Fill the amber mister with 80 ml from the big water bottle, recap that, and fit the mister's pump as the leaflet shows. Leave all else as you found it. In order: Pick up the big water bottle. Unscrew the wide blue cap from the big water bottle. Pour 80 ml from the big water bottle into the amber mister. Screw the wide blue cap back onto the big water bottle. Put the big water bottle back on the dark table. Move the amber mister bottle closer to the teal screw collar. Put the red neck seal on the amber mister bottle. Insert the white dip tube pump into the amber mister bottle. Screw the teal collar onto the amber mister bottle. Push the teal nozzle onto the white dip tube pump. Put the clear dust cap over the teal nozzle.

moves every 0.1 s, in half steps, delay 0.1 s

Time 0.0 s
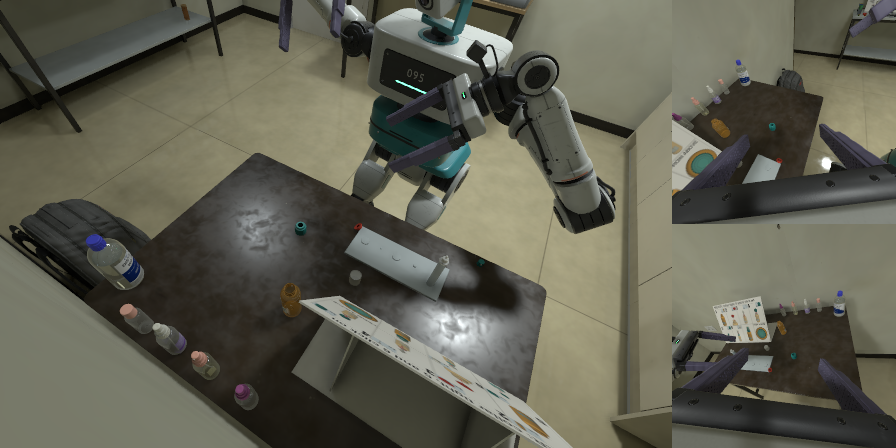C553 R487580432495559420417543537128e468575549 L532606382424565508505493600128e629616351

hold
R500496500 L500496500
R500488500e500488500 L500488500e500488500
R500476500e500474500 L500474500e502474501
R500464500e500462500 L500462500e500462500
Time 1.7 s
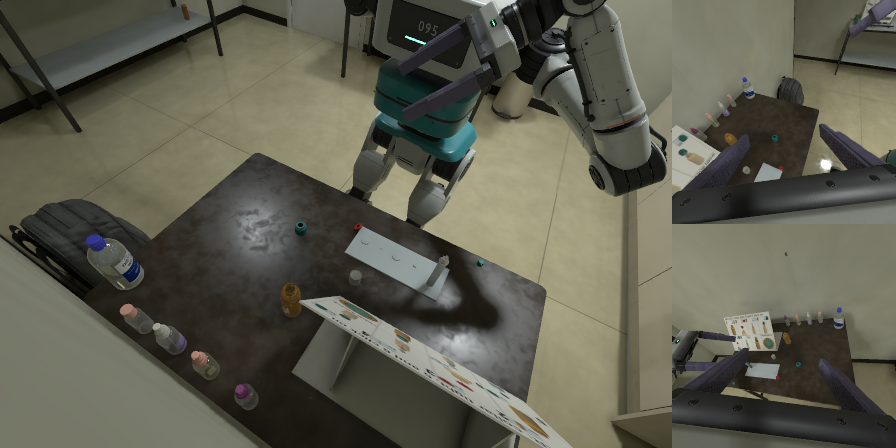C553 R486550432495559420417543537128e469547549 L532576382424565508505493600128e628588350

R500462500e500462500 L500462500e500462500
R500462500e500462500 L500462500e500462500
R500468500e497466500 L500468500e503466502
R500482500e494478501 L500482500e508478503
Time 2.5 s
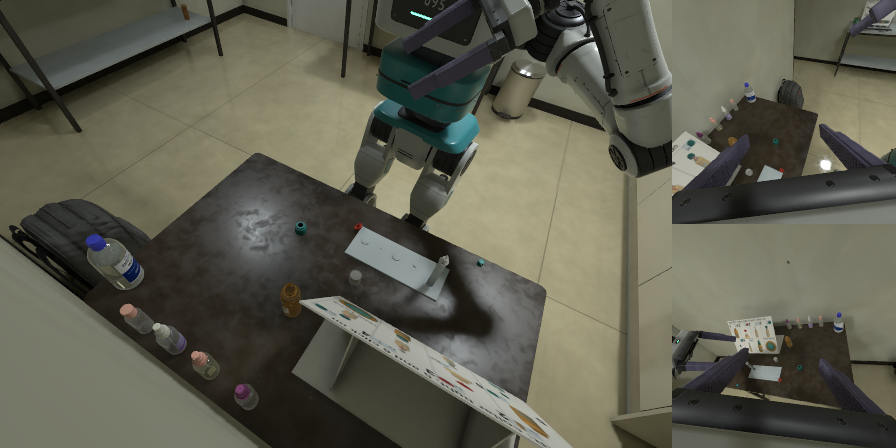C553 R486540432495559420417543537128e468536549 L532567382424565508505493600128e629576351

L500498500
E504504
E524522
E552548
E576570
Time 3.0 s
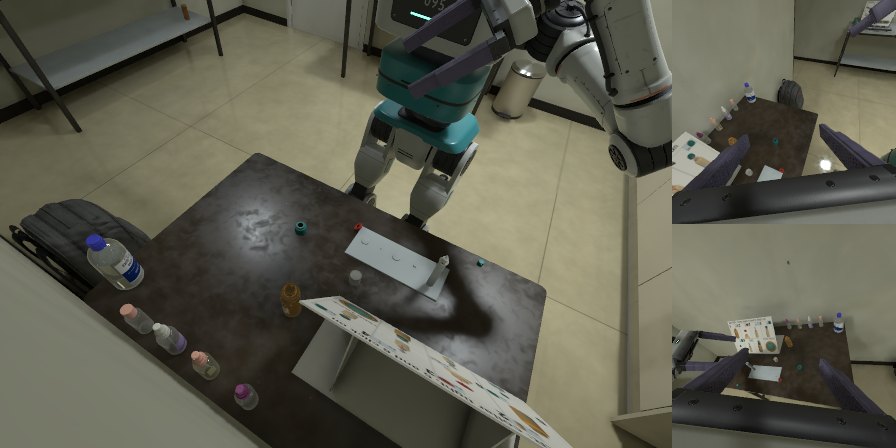C553 R487540432495559420417542537128e468536549 L532566382424565508505493600128e629576351

E581575
E563558
hold
hold
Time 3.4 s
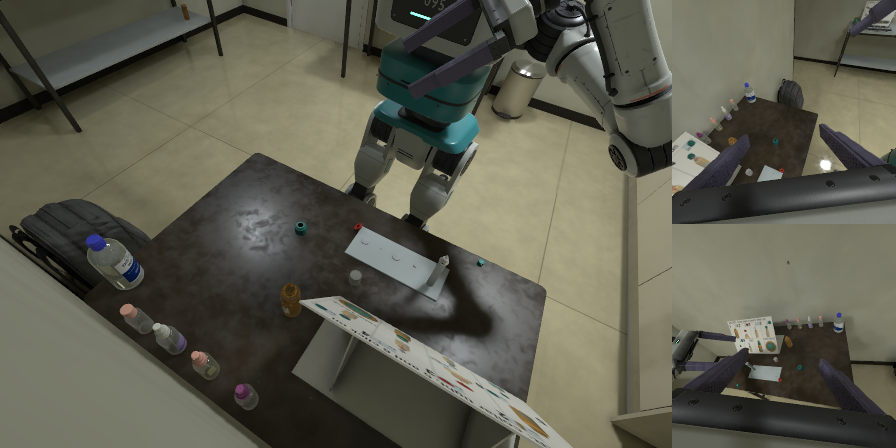C553 R486540432495559420417542537128e468535549 L532566382424565508505493600128e629576351

hold
hold
hold
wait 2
B505500506
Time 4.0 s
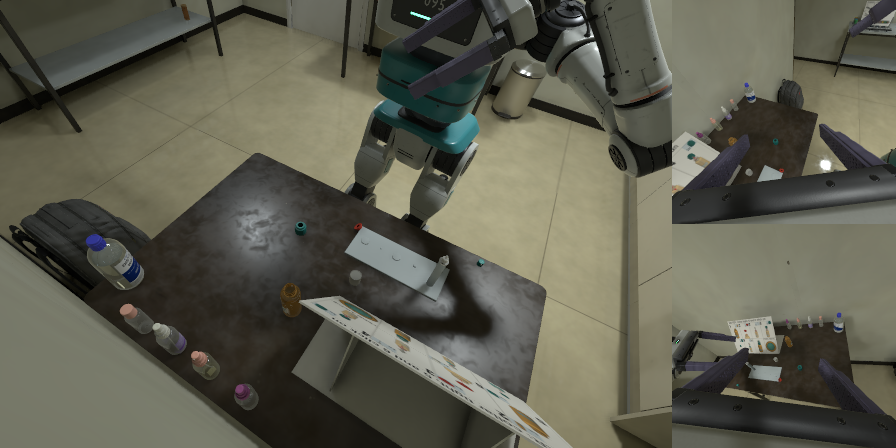C553 R486540432495559420417542537128e468535549 L532566382424565508505493600128e629576351

B517500520
B532501537
R497502490 B545502551
L499502494 B552503559
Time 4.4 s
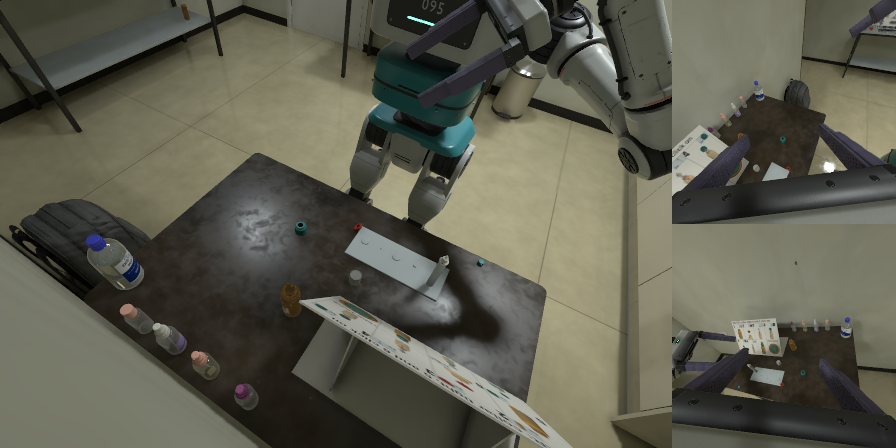C553 R484540418501559419415542530128e459536537 L534566372424565502497493600128e632576348

B552503560
B546502553
B534501539
B518501522
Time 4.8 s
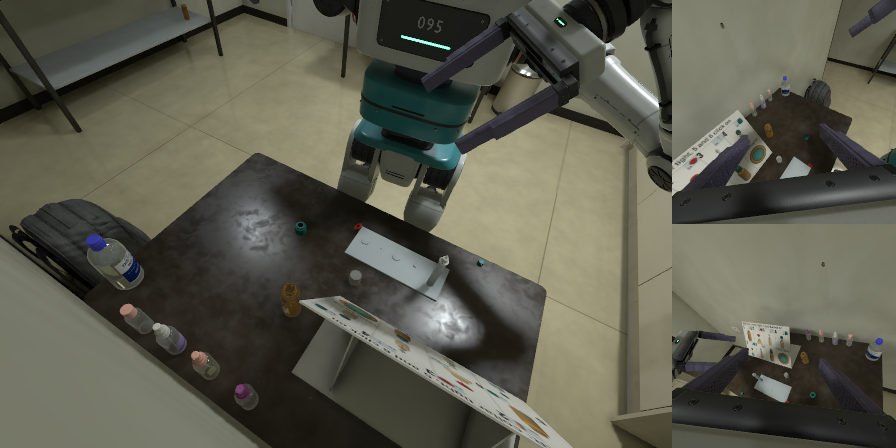C553 R483540384515560421411542515128e438535497 L540566347425565490480493598128e641576341

hold
R502498510
hold
L498502499
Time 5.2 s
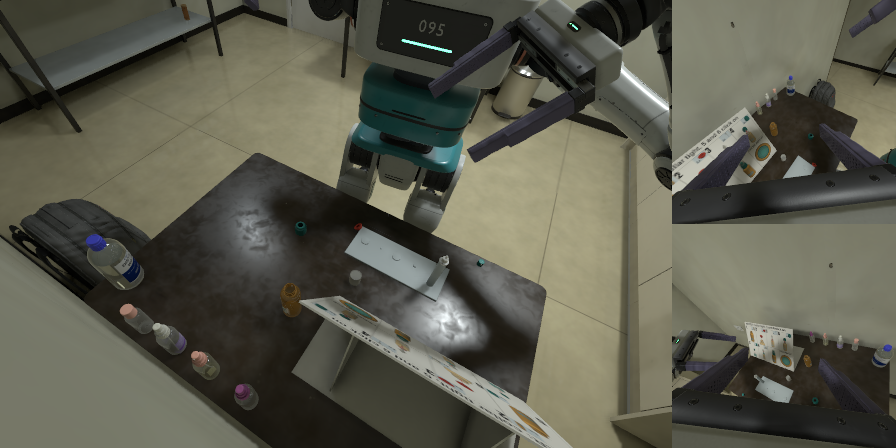C553 R484540381517559421410542513128e435535488 L541566345425565488478493597128e643576340

hold
hold
hold
hold
R488516495498500500462
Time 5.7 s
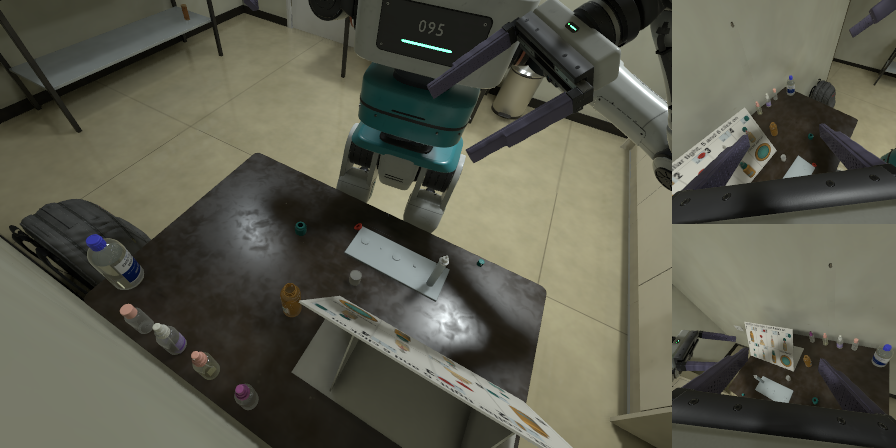C553 R484540381517559421410543513128e435535488 L541566345425565488478493597128e643576340

R473534490497500503500
R450556484493498504500
R435574479491498504500
R428586477489500507500
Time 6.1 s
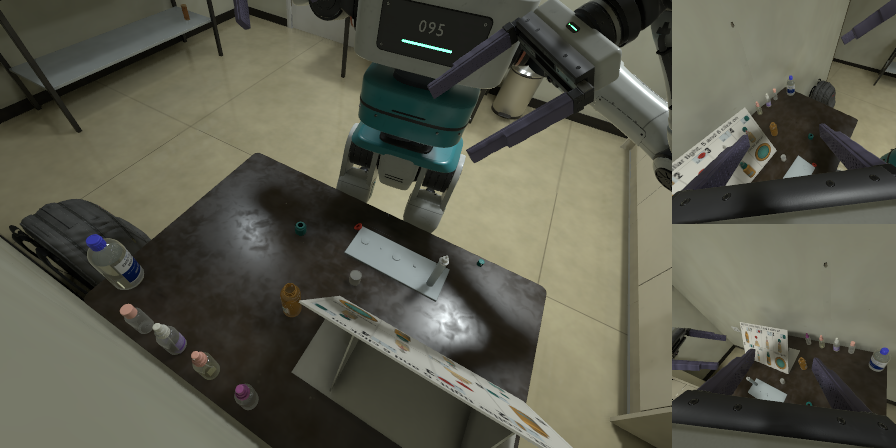C553 R476549378516557419409541510094e430546487 L541566345425565488478493597128e643576340

R426592475490502509500e486682460
R426592475488502509500e516684465
R422592478488502509500e545670482
R420592479488504511500
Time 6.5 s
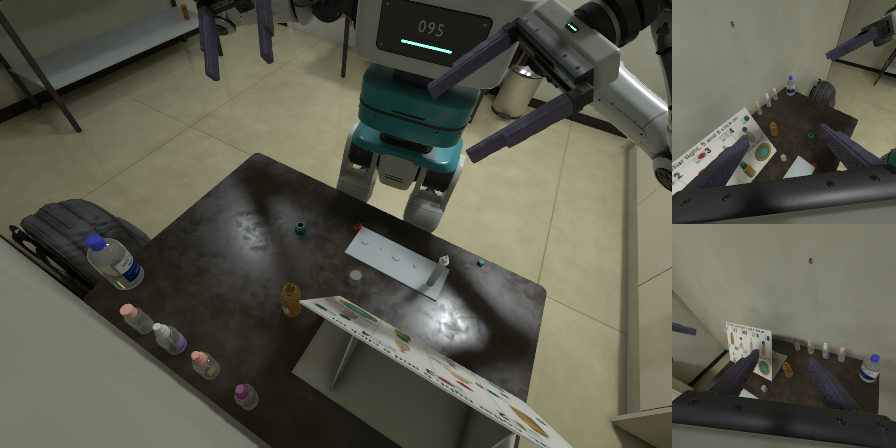C553 R460569373514549414407537506090e428585478 L541566345425565488478493597128e643576340

R418594477491506513500
R418594477491506515500
R420594477491506515500
R420594477491508515500
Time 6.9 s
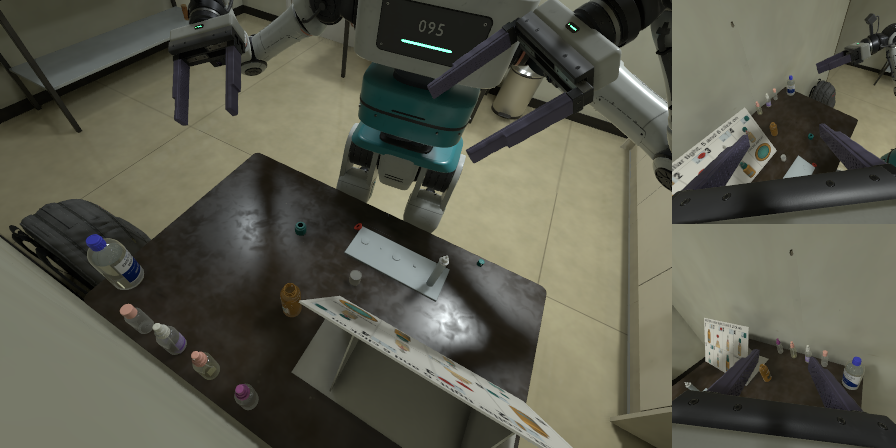C553 R443589368507543410405529506090e443612480 L541566345425565488478493597128e643576340

R419594475491508515500
R418594475493508514500
R419594473495508514500
R418594471496510516500
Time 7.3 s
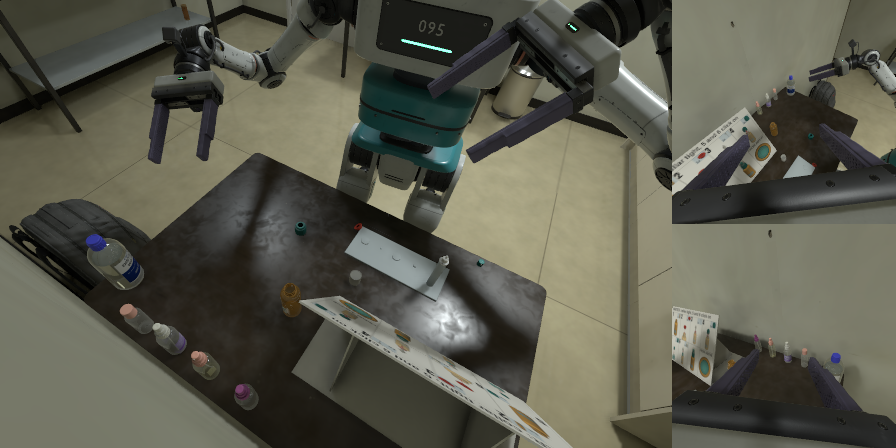C553 R426610362499538408402520509090e455623482 L541566345425565488478493597128e643576340

R420592471496510516500
R420592469497510513500
R419590467499510513500
R421590464499510513500
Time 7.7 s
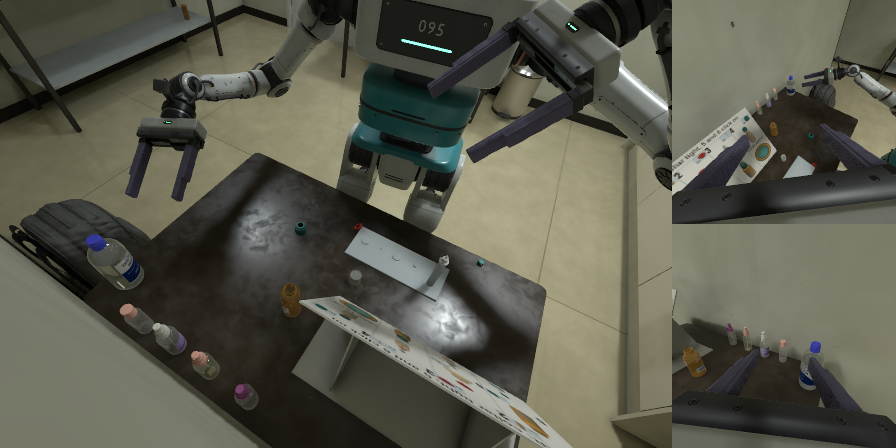C553 R409630356490535407402510515090e458627478 L541566345425565488478493597128e643576340

R426586461501510512500
R435574465502508510500
R448558472502506508500
R463538483
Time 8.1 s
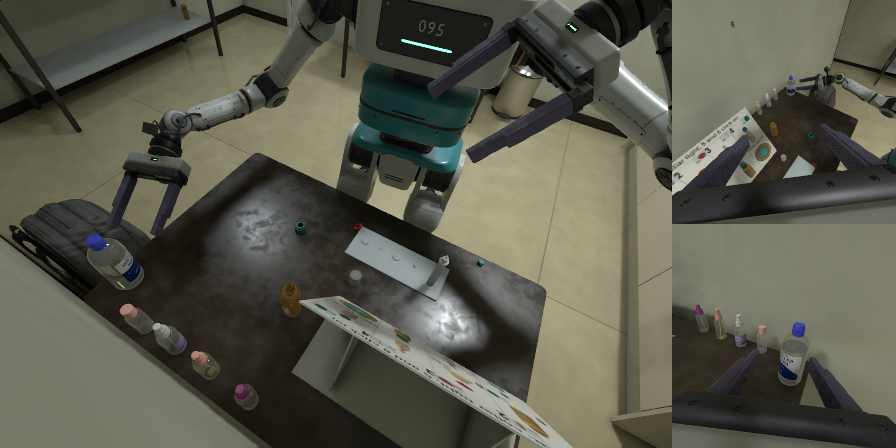C553 R395648348482535408402502520090e457629467 L541566345425565488478493597128e643576340

R477522489500504502500
R486510495
R493504498500502502500
R496500501
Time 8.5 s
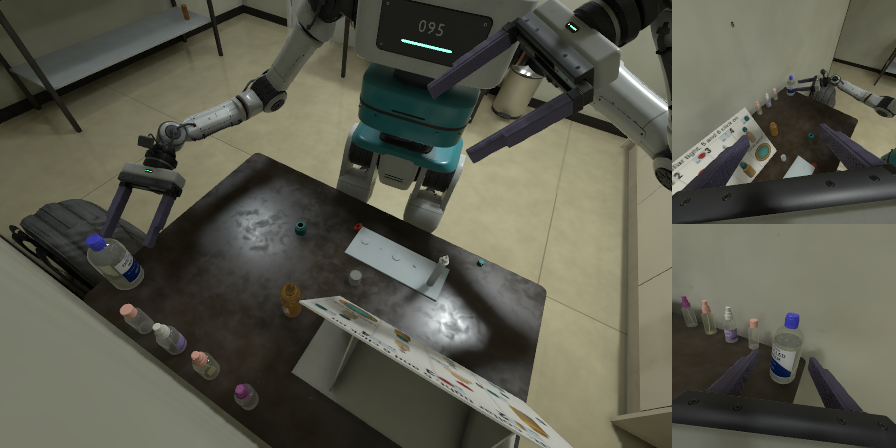C553 R391652345480534408402500521090e456629462 L541566345425565488478493597128e643576340

R498500500
hold
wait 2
R494508483
R487516464
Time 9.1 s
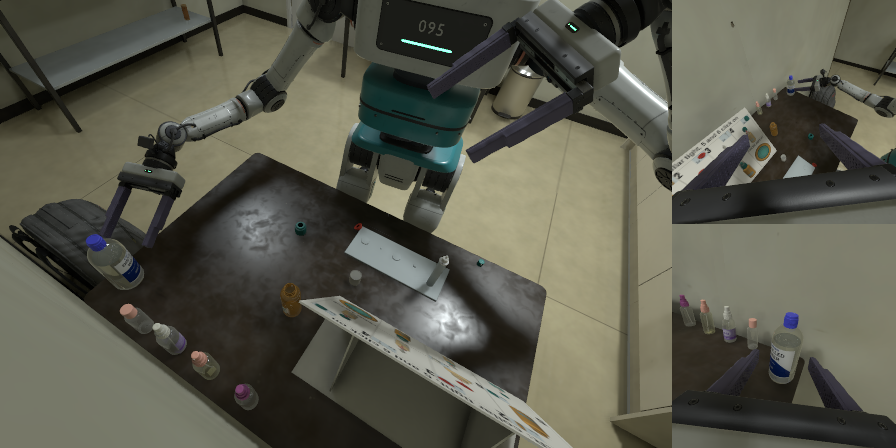C553 R391652345480534408402500522090e456629462 L541566345425565488478493597128e643576340

R485522448
R485526442
R486522446500502500500
R489518457
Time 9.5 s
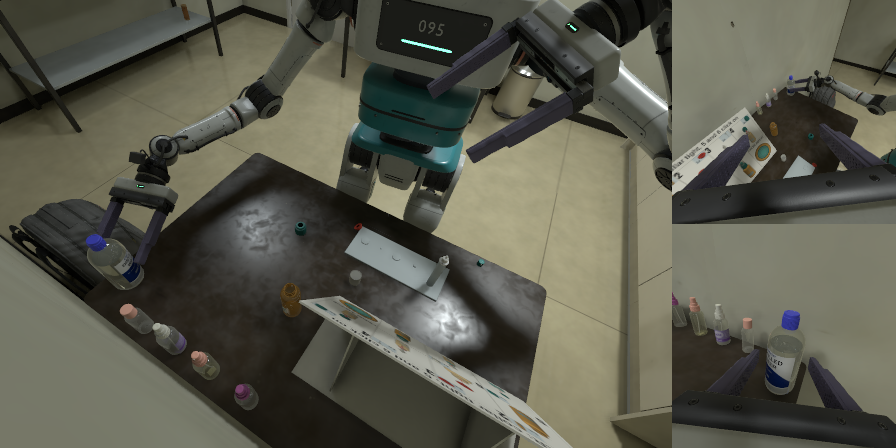C553 R387657335480534408402500521090e454628450 L541566345425565488478493597128e643576340

R492514469
R495508479
R497504488500500500500
hold
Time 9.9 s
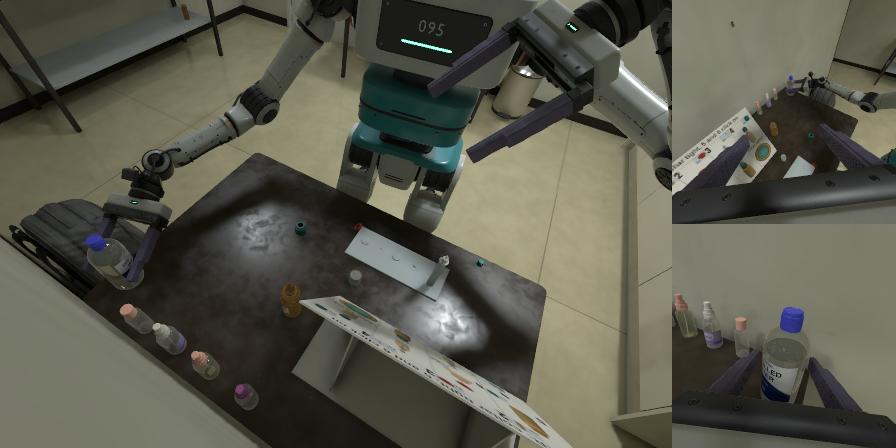C553 R386660328479534408402500522090e453625441 L541566345425565488478493597128e643576340

hold
R500500500500500500467
hold
hold
hold
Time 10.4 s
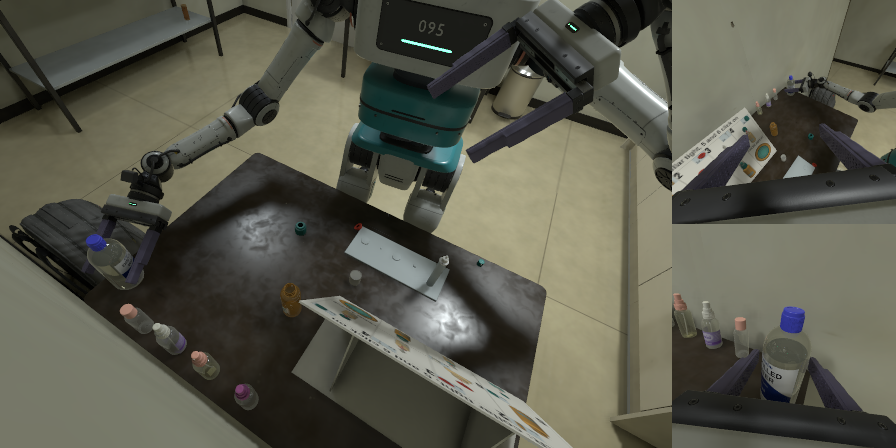C553 R385660327480534408402500522090e453625440 L541566345425565488478493597128e643576340

hold
hold
hold
hold
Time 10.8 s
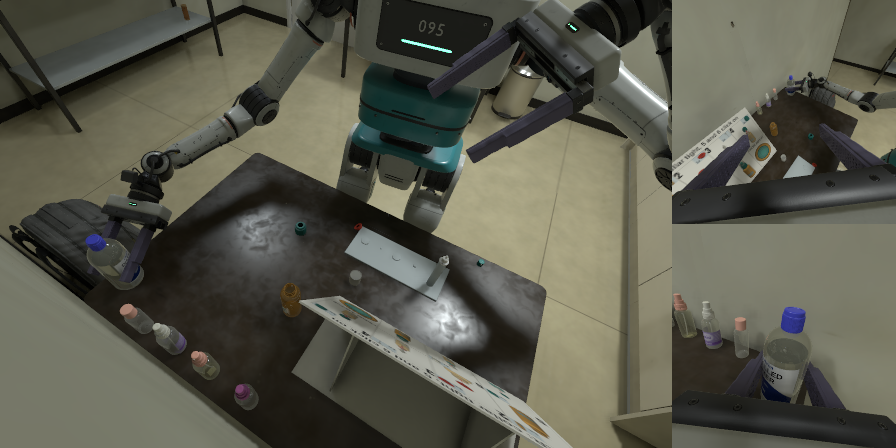C553 R386660327480534408402500522062e453625440 L541566345425565488478493597128e643576340

hold
hold
R500482508e503506512 L494506501491508498460
R508466515 L488514503482516494460
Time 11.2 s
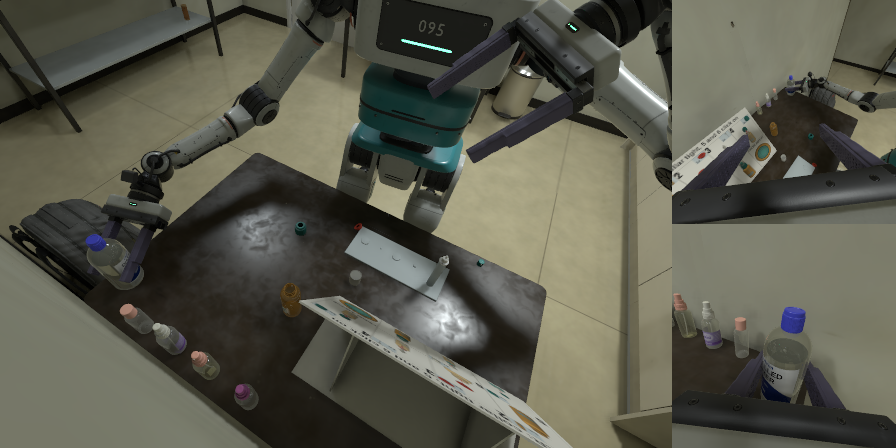C553 R386660327480534408402500522062e453625440 L541566345425565488479494597128e643576340

R531454515499496502500 L483522504468526489460
R562452515498490507500 L479528505457536486460
R590454514497484511500 L477532506452542483460
R611456513497478513500 L477532506452544481467
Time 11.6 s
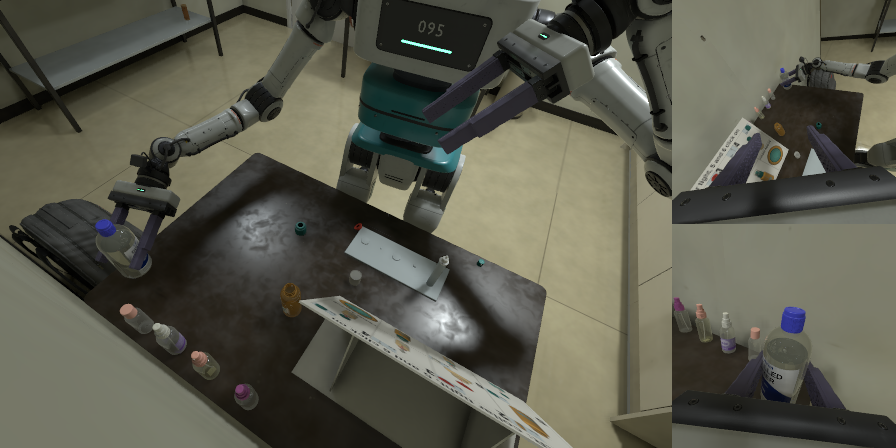C553 R395651331482533407402497518062e455628449 L537572345428568487502520598073e639577339

R622462511497476513500e529518550 L477528506452544481500
R628466507496474516500 L479528505452546483500
R629472505496472516500 L479528505454548483500
R629476505496472517500 L479528505456548480500
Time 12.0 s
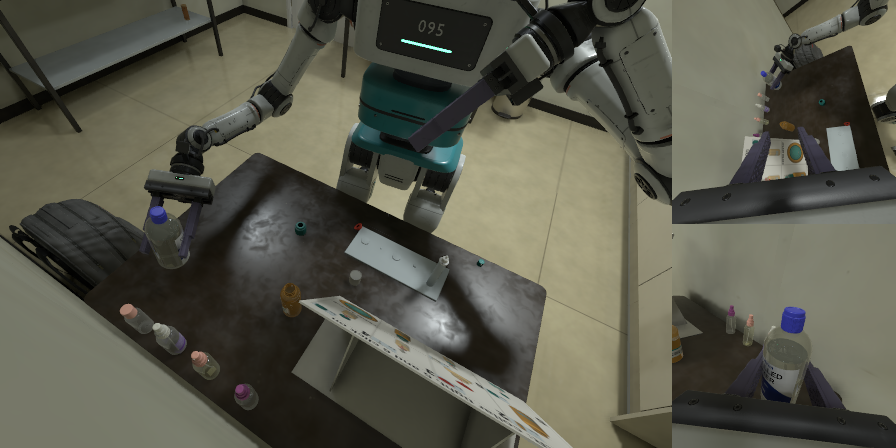C553 R421643333495530405401486500062e461632461 L532579347433572486538551577050e633577336

R629478505496472517500 L481526505454548481500
R631482504496472517500 L481526505454548483500
R633484504496470517500e520508514 L481526505456550482500
R631486504496472517500 L482524502458550480500
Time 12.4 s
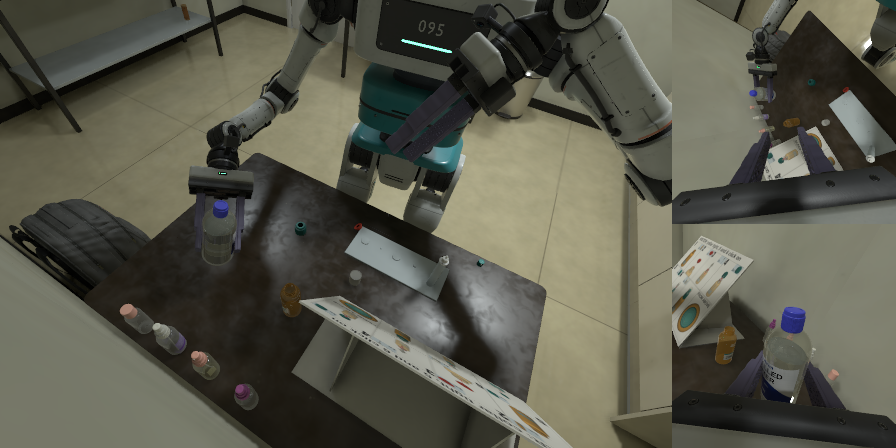C553 R450639334511529405406473481062e465633468 L527584348438576484568563537050e627576335

R630486502498472515500 L483524504460550479500
R629488503498474515500 L483526504460550479500
R627488503498476515500 L480526503460552479500
R623488506497478513500 L480526503460554479500
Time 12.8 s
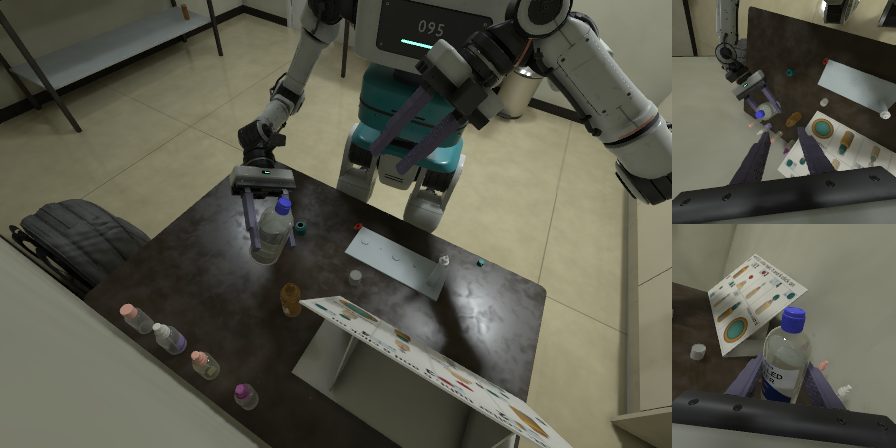C553 R478637334526530408415461464062e470635469 L523590348444581482583555488050e621574333

R604486505497480511500 L482526502462554479500
R583488504498484509500 L482526502464552480500
R559492504499490504500 L480528503464554480500
R536494503500494502500 L480530501464556478500
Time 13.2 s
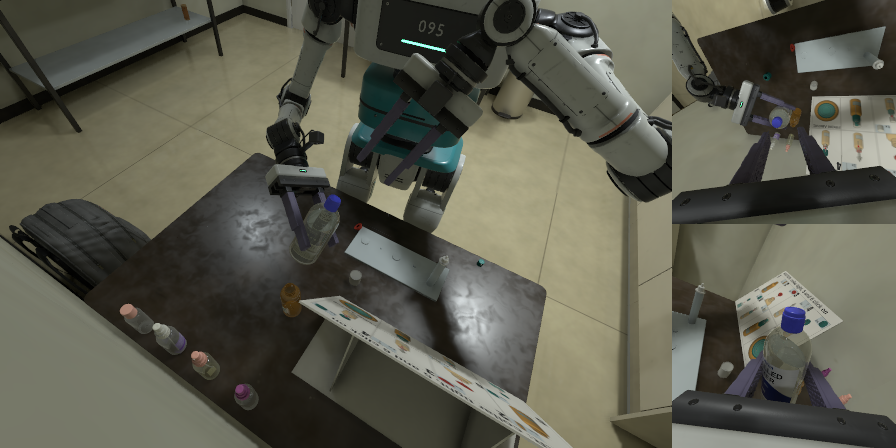C553 R499635335535531411424454454062e475638466 L518596349449584481575533443050e615572333

R517496502 L482530501466554478500
L480532501466554478500
L479532499467556477500
R498498500498500500500 L479532499470554479500
